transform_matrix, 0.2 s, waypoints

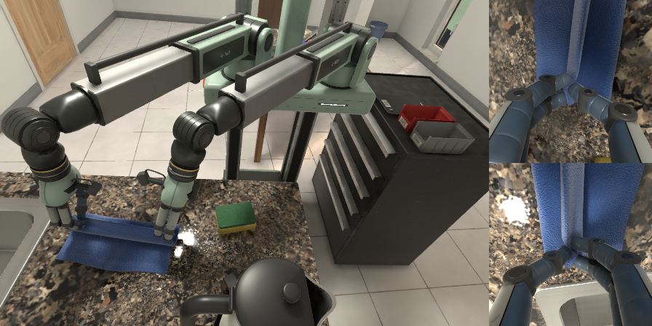R 607 -543 960, 2 -1 -100, 99 -11 2, 0, tips 0 -6 146, 12 9 146, -12 9 146. L 635 -345 961, 31 -26 -91, -94 7 -34, 0, tips 0 5 145, 12 -7 148, -12 -10 145. Camera 973 -220 1503, -72 7 -69, 2 100 8
right matrix: 0.111 0.994 0.018 0.607 0.994 -0.110 -0.012 -0.543 -0.010 0.019 -1.000 0.960; gripper: 0.000; thumb: 0.000 -0.006 0.146; index: 0.012 0.009 0.146; middle: -0.012 0.009 0.146
left matrix: -0.153 -0.939 0.308 0.635 -0.962 0.070 -0.264 -0.345 0.227 -0.337 -0.914 0.961; gripper: 0.000; thumb: 0.000 0.005 0.145; index: 0.012 -0.007 0.148; middle: -0.012 -0.010 0.145

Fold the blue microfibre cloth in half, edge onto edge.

right matrix: 0.111 0.994 0.017 0.621 0.994 -0.111 -0.013 -0.545 -0.011 0.019 -1.000 0.946; thumb: 0.000 0.018 0.131; index: 0.012 -0.008 0.138; middle: -0.012 -0.008 0.138
left matrix: -0.153 -0.939 0.308 0.643 -0.962 0.070 -0.264 -0.345 0.226 -0.337 -0.914 0.951; thumb: 0.000 -0.016 0.133; index: 0.012 0.015 0.137; middle: -0.012 0.004 0.139
